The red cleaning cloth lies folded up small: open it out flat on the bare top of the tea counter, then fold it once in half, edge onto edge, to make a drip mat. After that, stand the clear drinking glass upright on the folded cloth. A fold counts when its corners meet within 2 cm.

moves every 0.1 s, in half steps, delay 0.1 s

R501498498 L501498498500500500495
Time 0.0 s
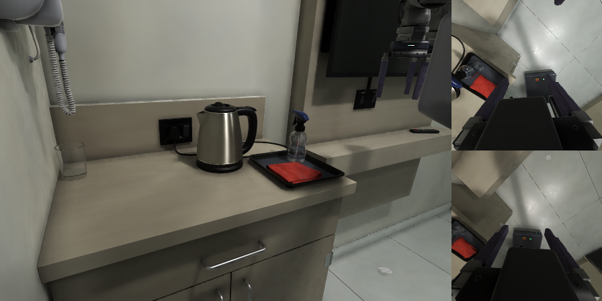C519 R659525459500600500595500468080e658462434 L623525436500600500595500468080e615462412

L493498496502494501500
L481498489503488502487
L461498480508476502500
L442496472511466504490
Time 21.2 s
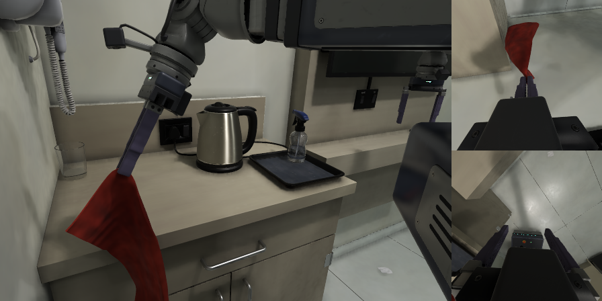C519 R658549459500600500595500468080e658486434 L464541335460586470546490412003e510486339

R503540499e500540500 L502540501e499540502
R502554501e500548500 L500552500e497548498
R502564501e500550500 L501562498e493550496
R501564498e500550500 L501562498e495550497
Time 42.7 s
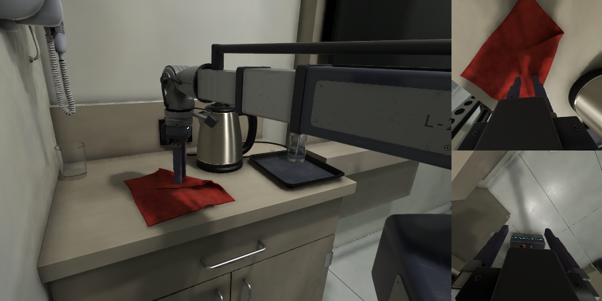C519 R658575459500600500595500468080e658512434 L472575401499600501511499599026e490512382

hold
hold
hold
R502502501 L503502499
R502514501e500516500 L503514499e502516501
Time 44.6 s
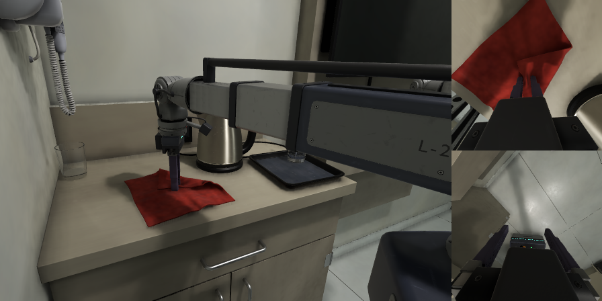C519 R658581459500600500595500468080e658518434 L470581401500600502502498600016e488518382

L501496498500500500492
hold
L501496498500500500495
hold
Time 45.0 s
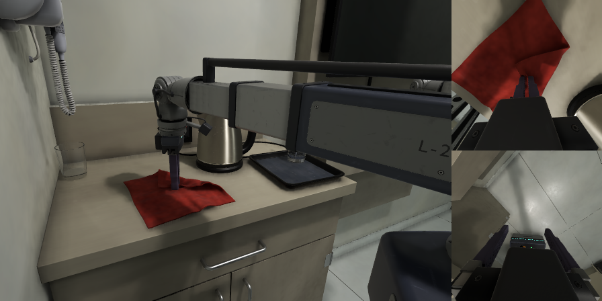C519 R658581459500600500595500468080e658518434 L470581401500600502502498600003e487518382

hold
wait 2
L503496499494500503500
L502496501486500508500
R503498499 L503494502477502512500
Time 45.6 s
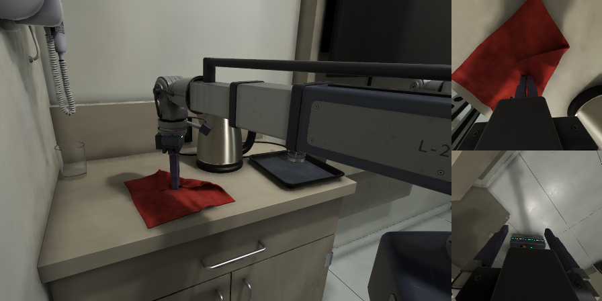C519 R658581459500600500595500468080e658518434 L470581401499600500502500600003e488518382

L502490504471506515500
L505486507466510515500
L506480510467512513500
L509478512469516510500
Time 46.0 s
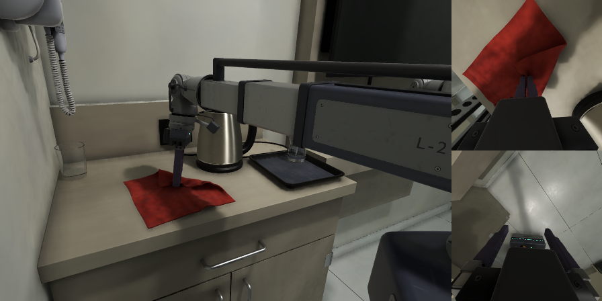C519 R658581459500600500595500468080e658518434 L470580402489598481505520598003e492518393

L513478517473522508500
L515480522477528501500
L517484526480532495500
L516488528484534491500
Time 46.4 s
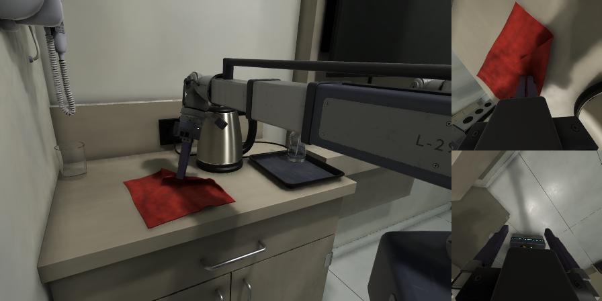C519 R658581459500600500595500468080e658518434 L473576406482592466519537591003e498518405

L516492528489534491500
L516502525502532492500
L513510521514530492500
L512514516526526494500
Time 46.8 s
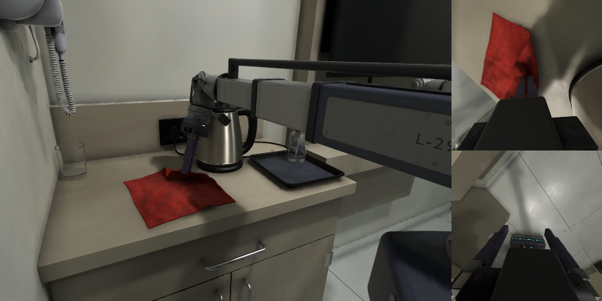C519 R658581459500600500595500468080e658518434 L475576412479592467540539583003e501518411

L508514509531520497500
L508512507536516497500
L506508506536514497500
L505502507538512498500
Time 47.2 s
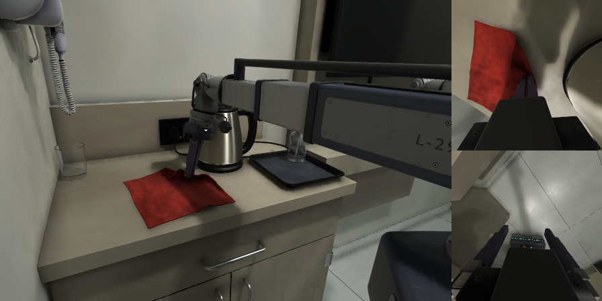C519 R658581459500600500595500468080e658518434 L477579414479597489552521583003e504518401

L505496507537512500500
L505492507537514500500
L506486506537514500500
L507482508536516502500
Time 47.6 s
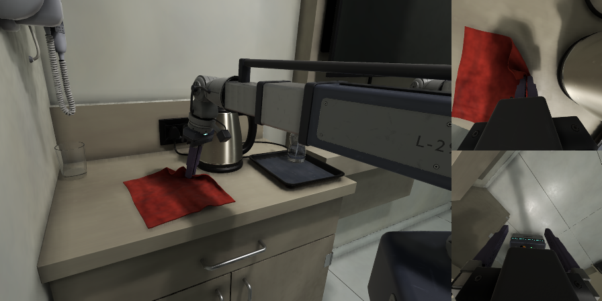C519 R658581459500600500595500468080e658518434 L478579415479597514559501580003e505518388

L507478511531518502500
L511484518519524499500
L513494521506528497500
L513504521495530488500
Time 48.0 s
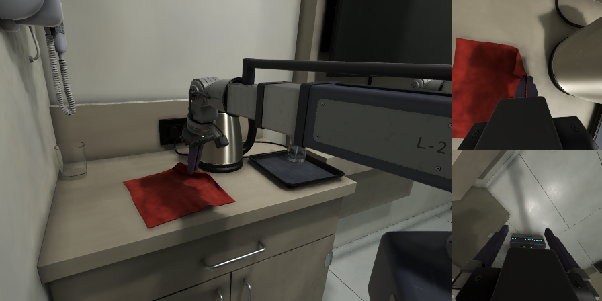C519 R658581459500600500595500468080e658518434 L479576418483593533569488571003e506518377

L512508519490528481500
L510508515487526474500
L510506515488524472500
L507500511491520476500
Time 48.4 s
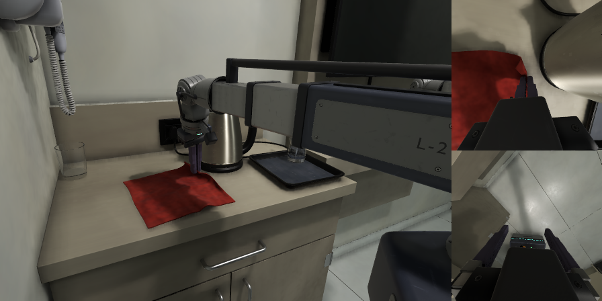C519 R658581459500600500595500468080e658518434 L481578422500596529579482558003e499518383

L507498508494514483500
L505496503496508491500
hold
hold
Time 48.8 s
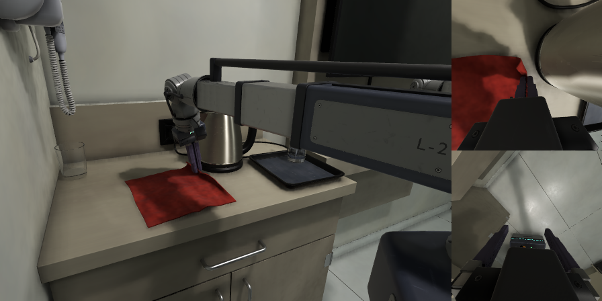C519 R658581459500600500595500468080e658518434 L482579423512596525582476552003e491518389

hold
L503496499500500500523
hold
hold
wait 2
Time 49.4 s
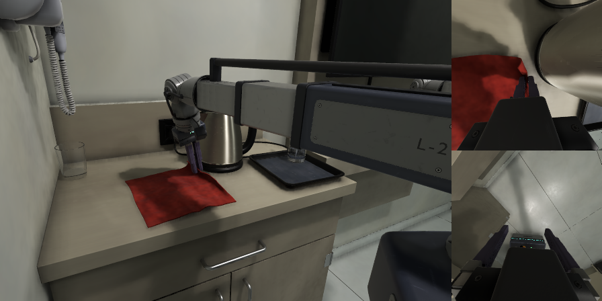C519 R658581459500600500595500468080e658518434 L482579423513596524582476552011e491518389

hold
hold
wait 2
R501492498 L501492498
R501480498e500482500 L501480498e498482499
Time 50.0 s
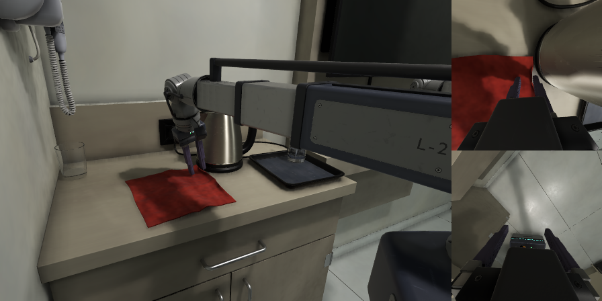C519 R658581459500600500595500468080e658518434 L482579423513596524582476552026e491518389

R501466498e500468500 L501466498e498468499
R501460498e500464500 L501460498e498464499
R501468498e500470500 L501466498e500470500
hold
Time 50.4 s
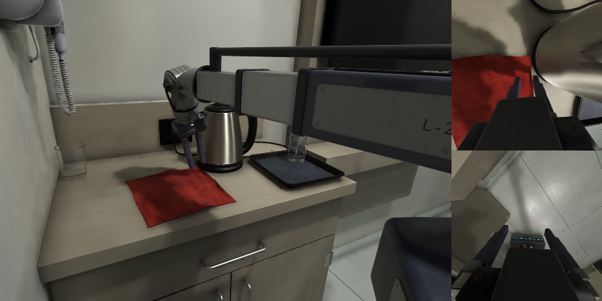C519 R658575459500600500595500468080e658513434 L482573423513596524582476552026e491513389

hold
hold
L490500485497502501500
L478500469495502504500
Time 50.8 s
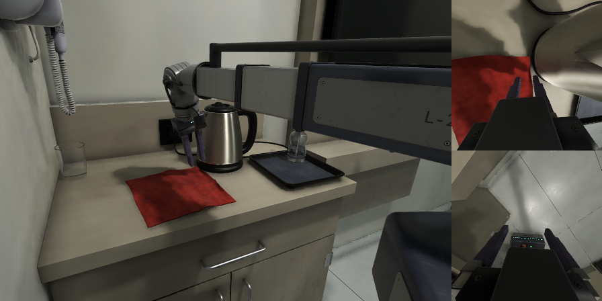C519 R658574459500600500595500468080e658512434 L482572423513596524582476552026e491512389

L461502448492502507500
L449504432489502507500
L441504421484502507500
L440504420484502507500
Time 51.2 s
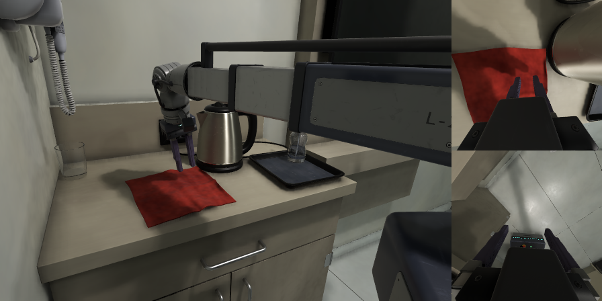C519 R658574459500600500595500468080e658512434 L474573413510598518584482552026e486512384

L440504423483502509500
L442502424485502510500
L440500423485502510500
L442500424486502508500
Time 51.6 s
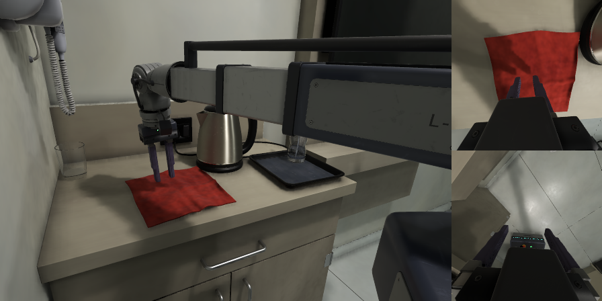C519 R658574459500600500595500468080e658512434 L463574400505599509585491552026e479512378

L451498436487502506500
L466498451490502506500
L483498474494500503500
hold
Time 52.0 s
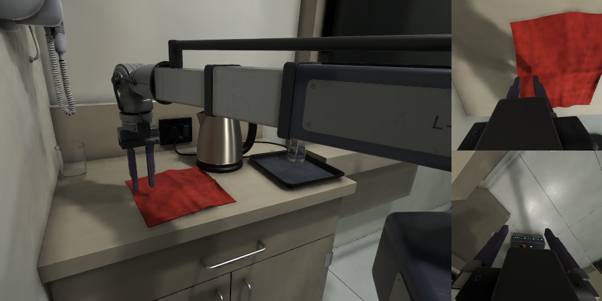C519 R658574459500600500595500468080e658512434 L453575387500600501586499551026e473512371

hold
hold
R503500499 L503498499
R503508499e500510500 L503508499e501510498
R503524499e500526500 L503522499e501526498
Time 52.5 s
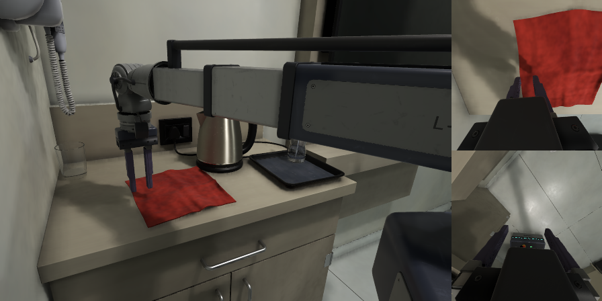C519 R658575459500600500595500468080e658512434 L453575387500600500586500552026e473512371

R503536499e500538500 L503536499e500538500
R503538499e500540500 L501536498e500540500
R501524498e500526500 L501524498e500526500
hold
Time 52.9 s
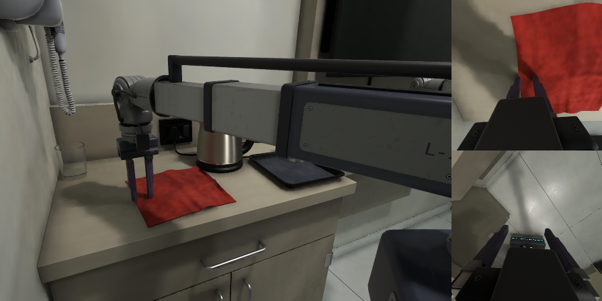C519 R658581459500600500595500468080e658518434 L453581387500600500586500552026e473518371

R501498498
hold
hold
L500498500500500500474
hold
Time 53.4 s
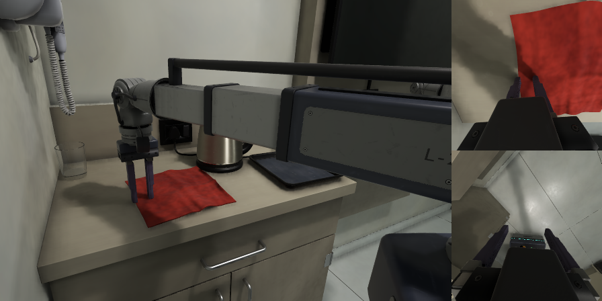C519 R658582459500600500595500468080e658519434 L453582386500600500586500552026e473519371

hold
hold
hold
hold
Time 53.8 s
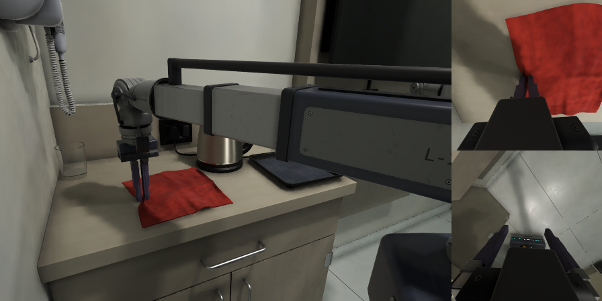C519 R658582459500600500595500468080e658519434 L453582387500600500586500552003e472519371

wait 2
L503498499496500507500
L504498500492500514500
L508494502487500523500
L512490507484500528500
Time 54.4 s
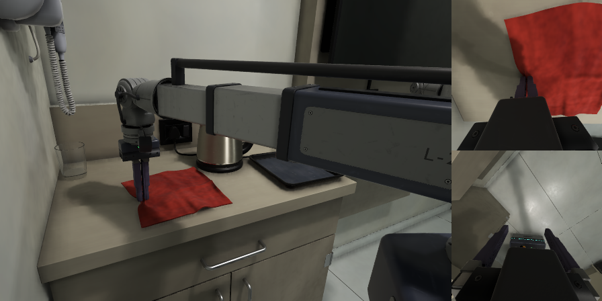C519 R658581459500600500595500468080e658519434 L453582387497600498585504552003e475519372

L517486510482500531500
L521480512480500532500
L525474512480500532500
L531470515481500533500
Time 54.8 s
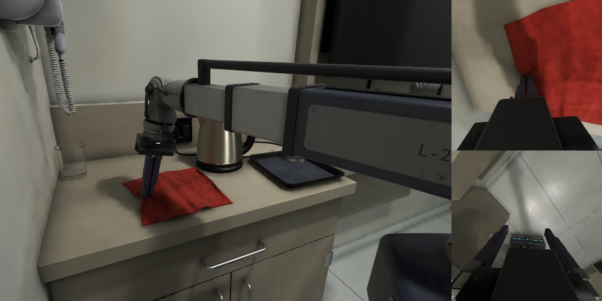C519 R658582459500600500595500468080e658519434 L455580388478597487583525550003e487519379

L538466519482500531500
L542464524483500530500
L550468529484500523500
L559474534490500517500
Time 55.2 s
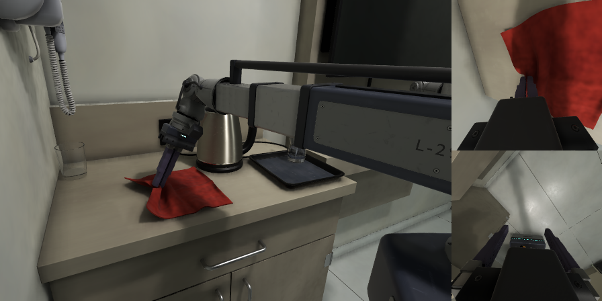C519 R658582459500600500595500468080e658519434 L462574392459588476575548546003e503519387

L568490538497500505500
L571506540503500495500
L573518541509500484500
L570526539513500477500
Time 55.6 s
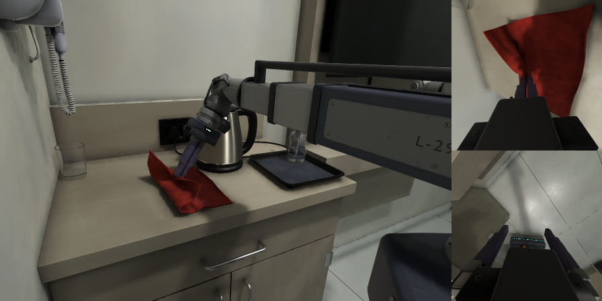C519 R658582459500600500595500468080e658519434 L474572399454584473572553544003e515519394

L563530536518500473500
L550528529520500470500
L535522520517500475500
L522514510512500479500
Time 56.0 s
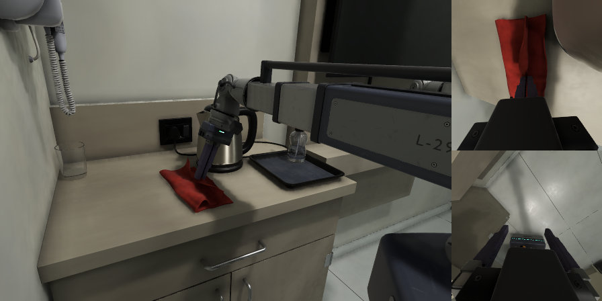C519 R658582459500600500595500468080e658519434 L486577406468593481579537548003e518519396

L511506504
L504502500503500495500
hold
hold
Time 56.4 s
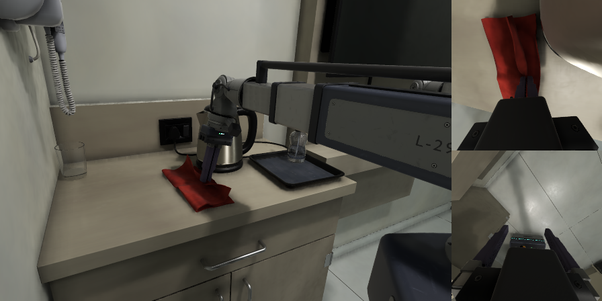C519 R658582459500600500595500468080e658519434 L488579408477596486582526550003e515519394

hold
hold
L503498499500500500523
hold
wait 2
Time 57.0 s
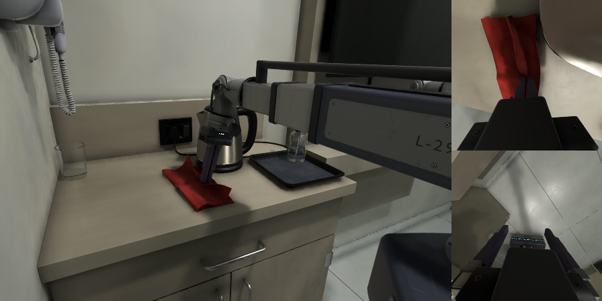C519 R658582459500600500595500468080e658519434 L489580408478597487583526550008e515519394

hold
hold
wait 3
L500496500508502507500
L501494503517504514500
